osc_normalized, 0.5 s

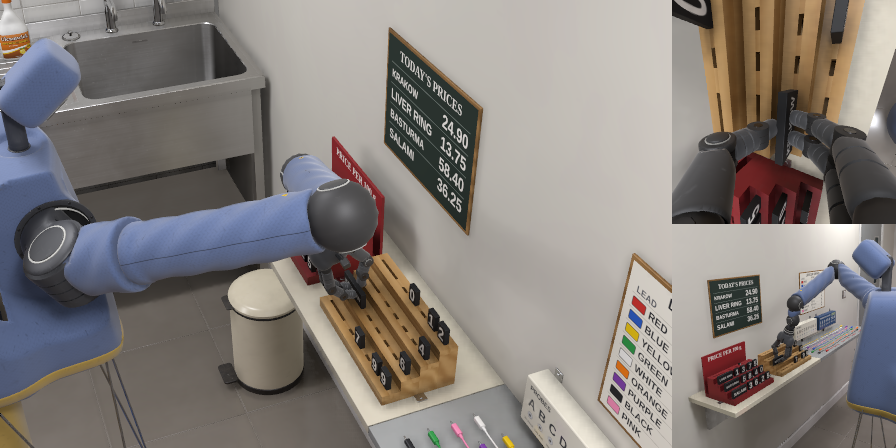R 699 -215 94, 42 -3 -91, -91 7 -42, 11, tips 0 -17 176, 15 16 178, -15 16 178. Base. Camera -111 -1680 1449, 38 72 -58, 89 -46 1

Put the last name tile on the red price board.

[-0.011, 0.036, 0.303, 0.000, 0.000, 0.000, 1.00, 0.000, 0.011, -0.003, 0.000, -0.009, -0.007, 0.000, -0.009, -0.002, 0.000, 0.000, 0.000]
